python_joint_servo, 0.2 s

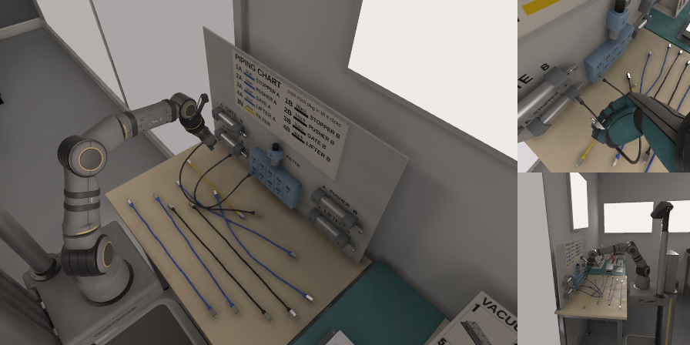R joints -51 28 -43 82 16 59 103, 556 175 209, 29 59 -75, 13 -80 -59, 9, tips 12 30 104, 18 51 104, 3 51 104. Torso joints 568. Base. Camera 106 -616 1058, 43 49 -75, 76 -65 1
arm.servo_j([-0.883, 0.496, -0.742, 1.432, 0.284, 1.037, 1.790])
arm.gripper.move(0.009)
arm.move_thumb(0.012, 0.030, 0.104)
arm.move_index(0.018, 0.051, 0.104)
arm.move_middle(0.003, 0.051, 0.104)
torso.move(0.568)
base.move(0.000, 0.000, 0.000)

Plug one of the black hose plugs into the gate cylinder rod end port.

arm.servo_j([-0.750, 0.636, -0.711, 1.258, 0.394, 1.086, 1.831])
arm.gripper.move(0.000)
arm.move_thumb(0.013, 0.043, 0.099)
arm.move_index(0.017, 0.043, 0.102)
arm.move_middle(0.003, 0.046, 0.102)
